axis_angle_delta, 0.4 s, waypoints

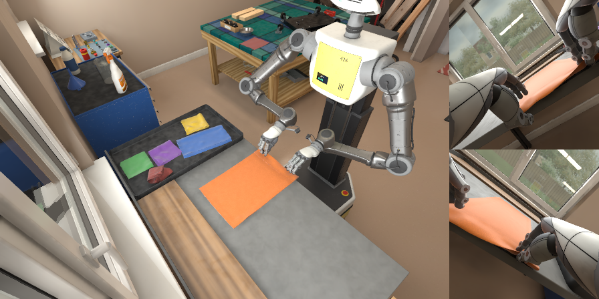R 443 -85 23, 37 1 -93, 93 1 37, 0, tips 17 41 136, 27 57 136, 7 57 136, -11 52 131. L 414 89 22, 60 1 -80, -80 -1 -60, 46, tips 14 -20 134, 25 -82 135, 7 -81 135, -11 -83 132. Base. Camera 1135 614 1061, -37 -59 -72, -81 59 -7

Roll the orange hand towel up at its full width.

right position: 0.0 0.0 0.0; thumb: 0.2 1.7 -0.6; index: -0.4 -1.0 -0.3; middle: -0.1 -0.5 -0.2; ring: 0.0 0.0 0.0
left position: 0.3 0.0 -1.8; rotation: 0.01 -1.00 -0.03 12.5; gripper: 4.5; thumb: 0.0 0.0 0.0; index: 0.0 0.0 0.1; middle: 0.0 0.0 0.0
base: 0.0 0.0 0.0
